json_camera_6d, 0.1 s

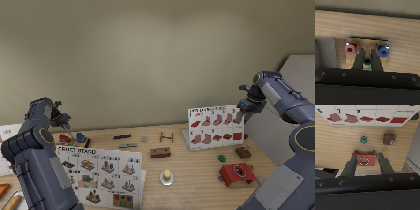R 450 76 598, 0 81 59, 97 -14 19, 48. L -604 148 748, -6 66 75, 99 -3 10, 15. Base. Camera 744, 0 -80 -60
{"right": {"position": [0.450, 0.076, 0.598], "rotation": [-0.236, -0.575, 0.784, 0.972, -0.137, 0.192], "gripper": 0.048}, "left": {"position": [-0.604, 0.148, 0.748], "rotation": [-0.095, -0.752, 0.653, 0.994, -0.035, 0.104], "gripper": 0.015}, "base": [0.000, 0.000, 0.000]}

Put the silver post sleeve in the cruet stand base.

{"right": {"position": [0.450, 0.076, 0.598], "rotation": [-0.236, -0.576, 0.783, 0.972, -0.137, 0.192], "gripper": 0.048}, "left": {"position": [-0.606, 0.151, 0.748], "rotation": [-0.095, -0.747, 0.658, 0.994, -0.033, 0.107], "gripper": 0.000}, "base": [0.000, 0.000, 0.000]}
